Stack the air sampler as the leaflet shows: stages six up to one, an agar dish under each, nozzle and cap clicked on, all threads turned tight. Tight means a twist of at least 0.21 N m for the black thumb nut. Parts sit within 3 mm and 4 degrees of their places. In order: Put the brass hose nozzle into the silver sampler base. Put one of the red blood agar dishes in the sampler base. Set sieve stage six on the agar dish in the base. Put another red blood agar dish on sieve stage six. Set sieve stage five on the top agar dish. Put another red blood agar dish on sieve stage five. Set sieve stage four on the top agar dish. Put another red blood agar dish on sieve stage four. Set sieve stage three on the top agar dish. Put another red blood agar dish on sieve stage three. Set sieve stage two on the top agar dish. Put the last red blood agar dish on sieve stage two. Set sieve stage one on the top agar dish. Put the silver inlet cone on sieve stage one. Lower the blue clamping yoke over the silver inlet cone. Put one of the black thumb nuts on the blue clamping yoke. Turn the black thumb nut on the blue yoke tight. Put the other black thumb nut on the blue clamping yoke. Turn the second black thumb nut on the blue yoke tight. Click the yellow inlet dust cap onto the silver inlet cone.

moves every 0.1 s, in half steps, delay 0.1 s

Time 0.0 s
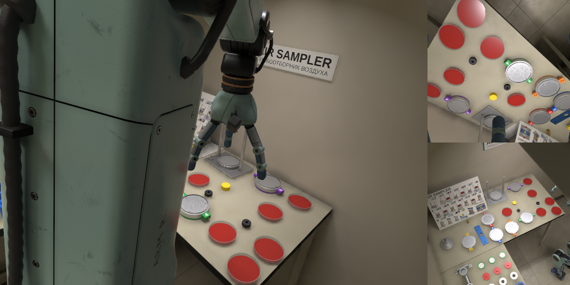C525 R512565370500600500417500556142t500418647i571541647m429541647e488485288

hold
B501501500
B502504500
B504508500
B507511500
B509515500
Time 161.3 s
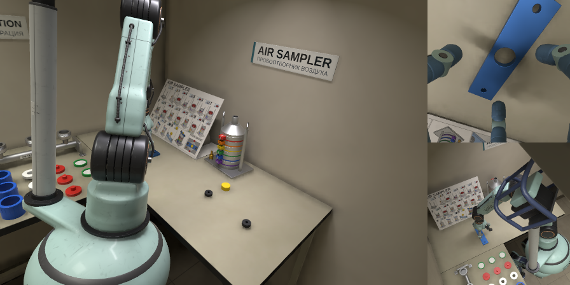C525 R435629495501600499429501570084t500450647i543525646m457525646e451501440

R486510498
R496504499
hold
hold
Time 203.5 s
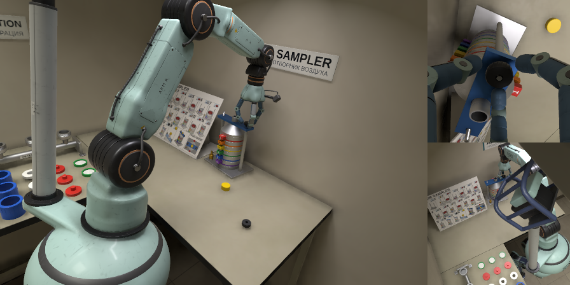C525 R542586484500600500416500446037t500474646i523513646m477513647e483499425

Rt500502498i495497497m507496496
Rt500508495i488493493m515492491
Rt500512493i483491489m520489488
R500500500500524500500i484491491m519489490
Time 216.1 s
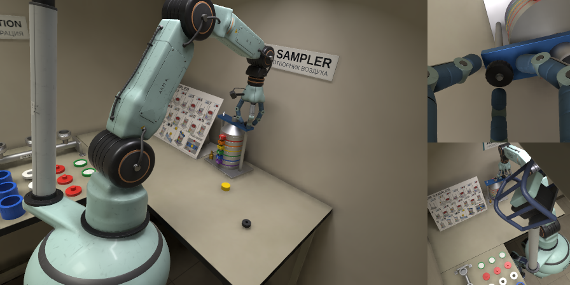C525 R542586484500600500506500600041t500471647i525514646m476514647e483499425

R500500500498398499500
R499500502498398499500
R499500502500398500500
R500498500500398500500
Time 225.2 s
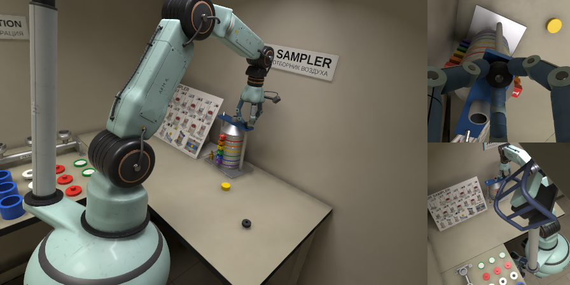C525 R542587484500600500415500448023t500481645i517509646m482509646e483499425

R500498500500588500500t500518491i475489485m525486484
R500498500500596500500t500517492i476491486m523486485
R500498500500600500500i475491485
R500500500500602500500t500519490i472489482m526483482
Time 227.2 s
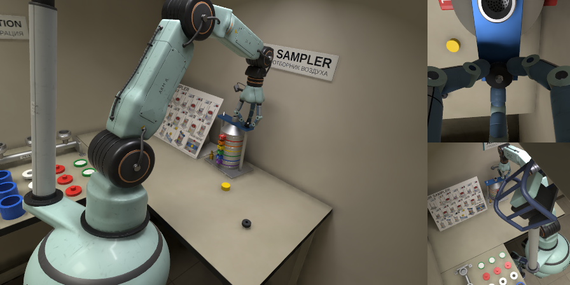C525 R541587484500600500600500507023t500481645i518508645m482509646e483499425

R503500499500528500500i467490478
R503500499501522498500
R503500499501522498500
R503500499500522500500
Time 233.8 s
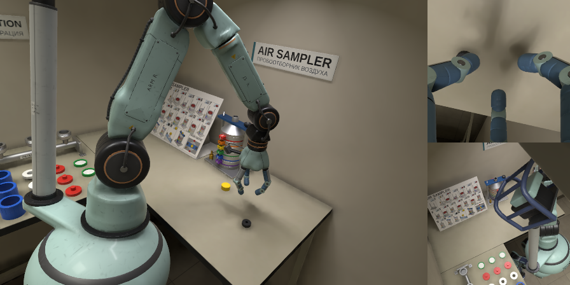C525 R539620420500600500579500561045t500469647i526515646m474515647e482492408

R499546443500464500500
R499538451498470499500
R498530461498476499500
R500522473498482499500
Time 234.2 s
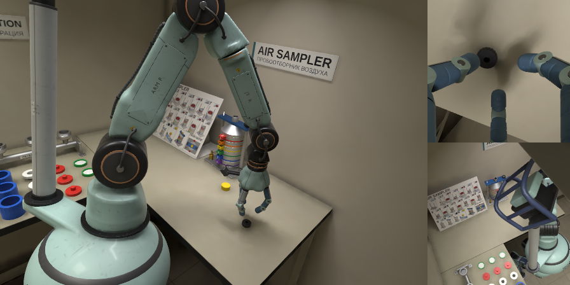C525 R538630409500600500562500579045t500469647i526515646m474515647e489495407

R499514483500488500500
hold
hold
hold
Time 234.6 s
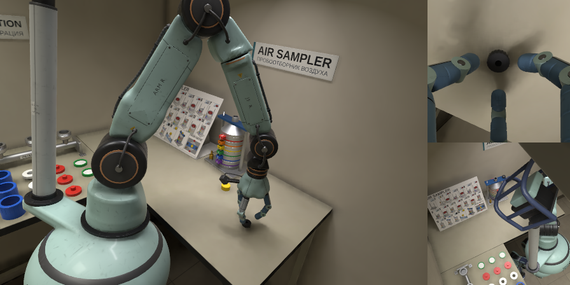C525 R538632406500600500556500583045t500469647i526515646m474515647e492496406

R502510501
R504522499499500497500
R504528499
R502528501
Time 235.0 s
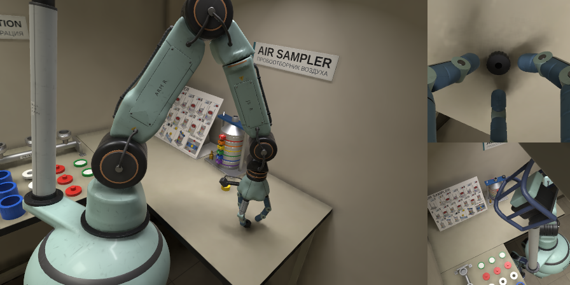C525 R539635406501600500556500583045t500469647i526515646m474515647e494497407

R502526501
R500522500
R500512500
hold
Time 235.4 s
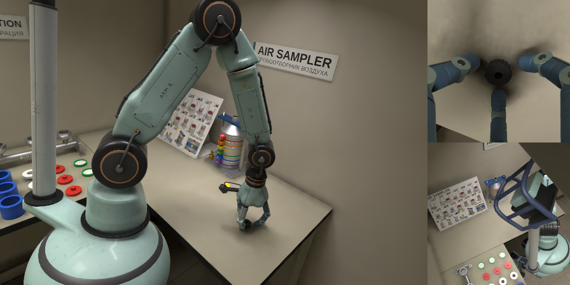C525 R539640406501600500556500583045t500469647i526515646m474515647e498500408

hold
R500500500t500507500i496497500m505497500
Rt500513500i490494500m510494500
Rt500513500m510494500
Rt500506500i491495500m506497500
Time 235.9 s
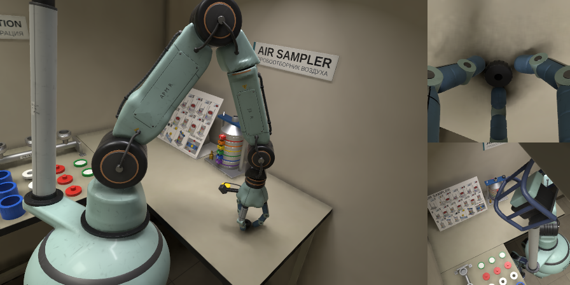C525 R539640406501600500556500583031t500478647i521512647m479512647e499500408

Rt500502499i499500499m501499499
Rt500507496i492495495m509495495
Rt500514493i485491491m517491491
Rt500517492i480488489m521488488
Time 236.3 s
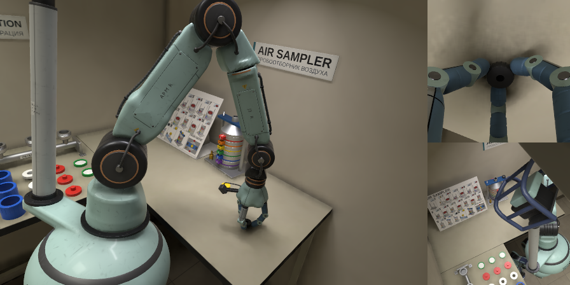C525 R539640406501600500556500583025t500481646i519511646m482510646e499500408

hold
Rm520489489
hold
hold
R500486500
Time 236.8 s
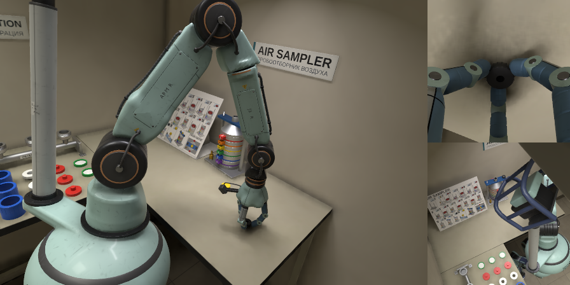C525 R539640406501600500556500583023t500482646i518511646m482510646e499500408

R499470502500498500500
R496456511500492500500
R495448523500486500500
R492446537500476500500
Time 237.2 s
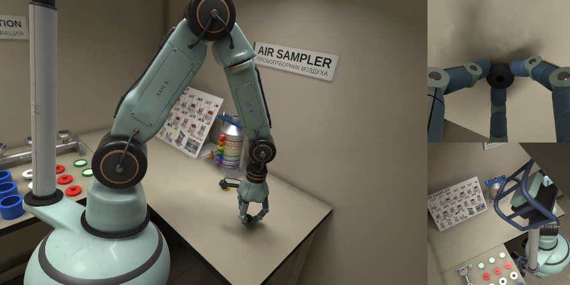C525 R539635407501600500554500584023t500482646i518511646m482510646e494497407

R491448548499470502500
R489444555499464502500
R488440559500462500500
R488440559500462500500
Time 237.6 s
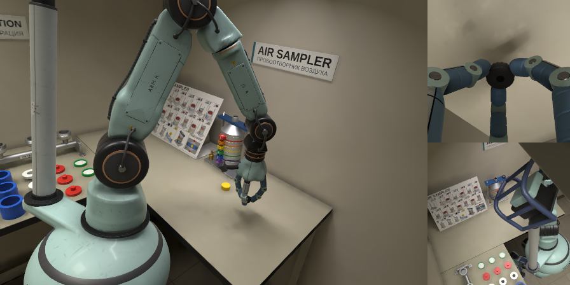C525 R537623416500600500534500594023t500482646i518511646m482510646e482492408

R488440559500462500500
R488440559502462501500
R488440559502462501500
R488440557500462500500
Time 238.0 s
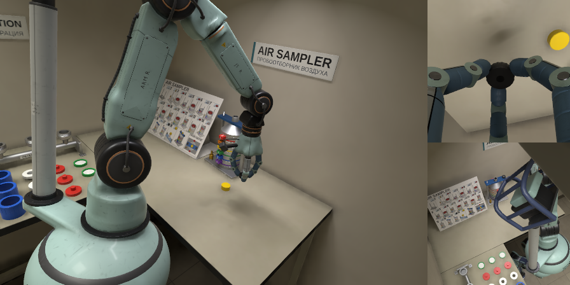C525 R534609429501600500506500600023t500482646i518511646m482510646e472489407

R488440559499460502500
R488438559501460503500
R488440559502462501500
R488444559500462500500
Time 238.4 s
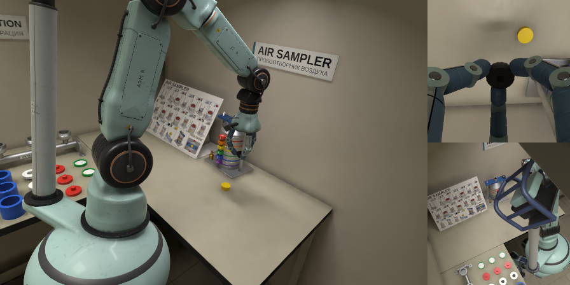C525 R532596442501600500477500597023t500482646i518511646m482510646e467487405

R487446561500462500500
R488452565502462501500
R488462563502464501500
R488470563500464500500
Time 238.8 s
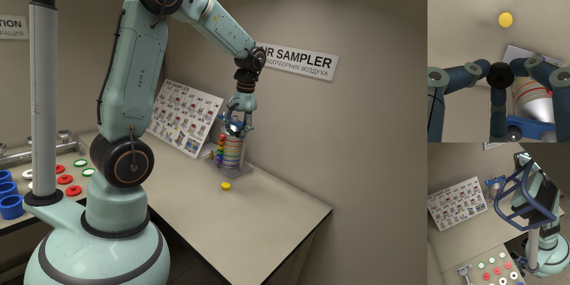C525 R529584456501600500450500587023t500482646i518511646m482510646e466487406

R486478563500466500500i482488490m521490489
R486486563501470503500
R488490563502470501500
R488494565502468501500
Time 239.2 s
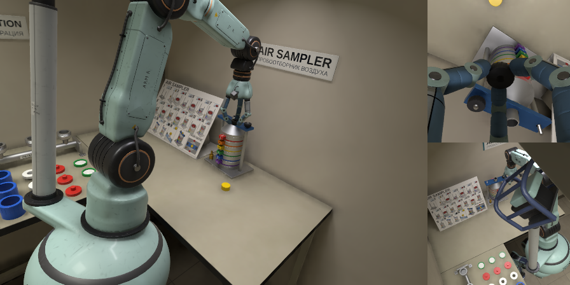C525 R526579469500600500430500571023t500482646i518511646m483510646e468489410

R485498567500468500500
R487500567500470500500
R487500567502470501500
R485500567502468501500
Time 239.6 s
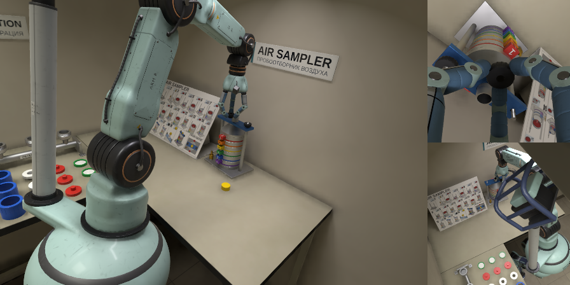C525 R524578482501600500416501555023t500482646i518510646m483511646e472492418

R485500567502468501500
R486500569500470500500
R487500567500470500500t500515493m519488489
R486500563502470501500
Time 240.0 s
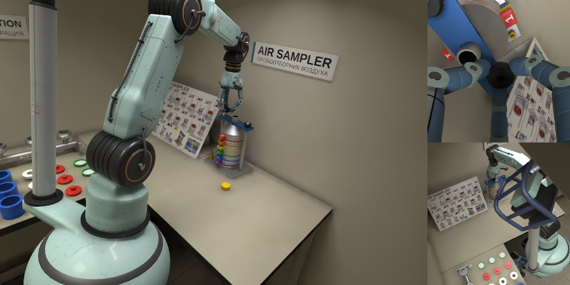C525 R521578499500600500405500531023t500482646i518510646m483511646e475497427

R488500557502474501500
R492500544502480501500
R495500530500486500500
R498500514501494498500
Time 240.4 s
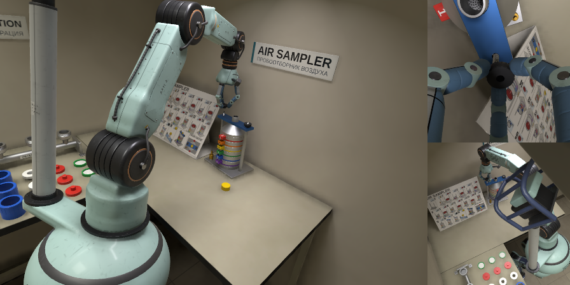C525 R518578510500600500401500513023t500482646i518510646m483510646e477503435

R499498504
R498498499502500501500
R500500500
hold
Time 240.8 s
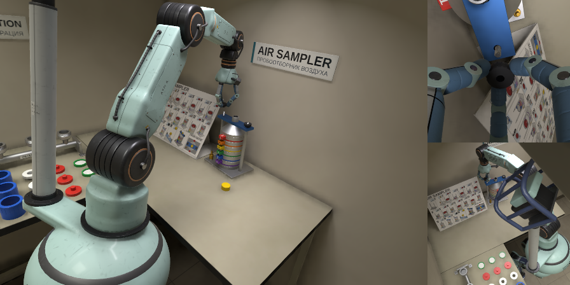C525 R518578513500600501400500509023t500482646i518510646m483510646e477504436

hold
hold
R506504494
R511510487498500499500
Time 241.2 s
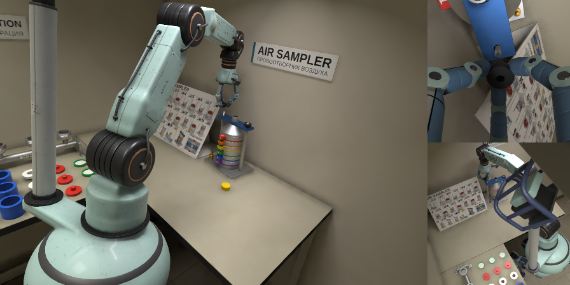C525 R518578513500600501400500509023t500482646i518510646m483510646e478504436

R508512488
R504512493
R503512499
R500512500
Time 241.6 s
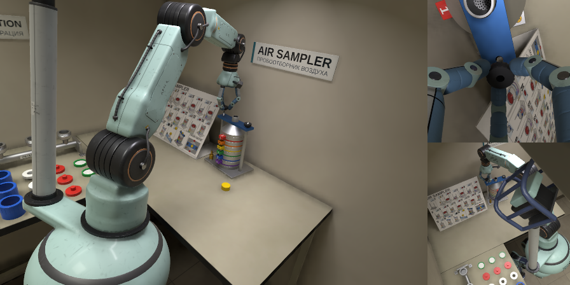C525 R520581511500600500400500509023t500482646i518510646m483510646e478503436

R500512500
R500510500
R500506500
hold
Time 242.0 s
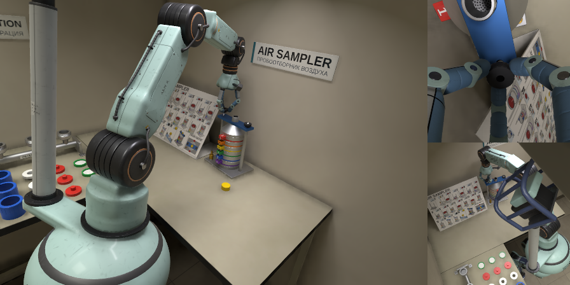C525 R520583511500600500400500509023t500482646i518510646m483510646e478504436

Ri480489489
R500500500
R500502500
R500506500
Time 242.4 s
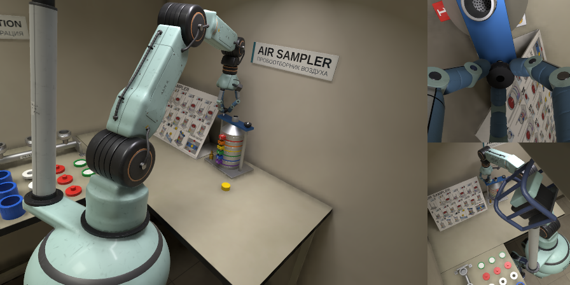C525 R520583511500600500400500509023t500482646i518511646m482510646e478504436

R500510500
R500512500
R500512500500506500500
R500508500500544500500
